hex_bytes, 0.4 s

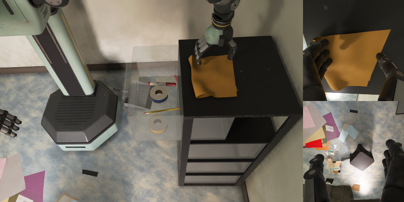R -561 622 354, 0 100 0, 100 0 -2, 126, tips 0 -75 145, 23 74 147, 0 74 147, -23 74 147. L 188 637 633, -1 100 1, 100 1 -3, 101, tips 0 59 145, 23 -58 146, 0 -59 147, -23 -55 147. Camera 1560, -6 82 57, 100 8 0

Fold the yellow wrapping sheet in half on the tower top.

8007FF8008008008000008008008008008008008008008008008008007D68056AF800800800359800800800800800800800800800800800800
